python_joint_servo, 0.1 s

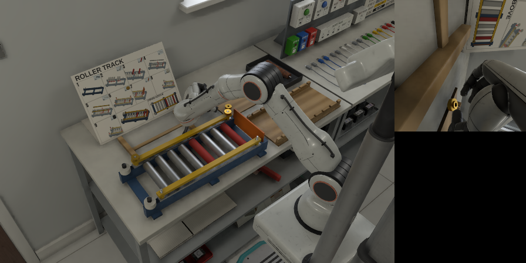R joints -13 47 92 -112 66 45, 758 -82 28, -2 -88 -48, 100 -2 0, 20, tips 24 37 155, 24 96 156, 9 62 105, -14 57 94, -30 55 85. Torso joints 455. Base. Camera -252 732 1106, 58 -42 -70, -59 -81 0
arm.servo_j([-0.234, 0.817, 1.610, -1.953, 1.153, 0.786])
arm.gripper.move(0.020)
arm.move_thumb(0.024, 0.037, 0.155)
arm.move_index(0.024, 0.096, 0.156)
arm.move_middle(0.009, 0.062, 0.105)
arm.move_ring(-0.014, 0.057, 0.094)
arm.move_little(-0.030, 0.055, 0.085)
torso.move(0.455)
base.move(0.000, 0.000, 0.000)

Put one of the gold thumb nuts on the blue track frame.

arm.servo_j([-0.199, 0.756, 1.651, -1.886, 1.017, 0.849])
arm.gripper.move(0.022)
arm.move_thumb(0.024, 0.036, 0.154)
arm.move_index(0.024, 0.097, 0.156)
